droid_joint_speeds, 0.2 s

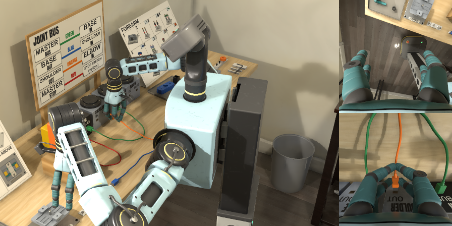R joints 47 71 -56 100 76 -85 -48, 448 -382 51, 0 0 -100, 28 96 0, 0, tips 19 -5 131, 19 5 132, -19 12 130, -19 -13 130. L joints 114 88 -79 130 -65 116 -43, 303 329 312, 0 0 -100, 0 -100 0, 112, tips 19 66 131, 19 -66 131, -19 -66 131, -19 66 131. Torso joints 682. Base. Camera -185 1251 1221, 20 -81 -55, -97 -25 2

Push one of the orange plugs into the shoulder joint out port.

[0.04, -0.07, 0.01, -0.12, -0.02, -0.04, -0.07, 1.00, 0.000, 0.000, 0.000, 0.000, 0.000, 0.000, 0.000, 0.000, 0.000, 0.000, 0.000, 0.000, 0.00, 0.00, 0.00, 0.00, 0.00, 0.00, 0.00, 0.00, 0.000, 0.000, 0.000, 0.000, 0.000, 0.000, 0.000, 0.000, 0.000, 0.000, 0.000, 0.000, 0.000, 0.000, 0.000, 0.00]
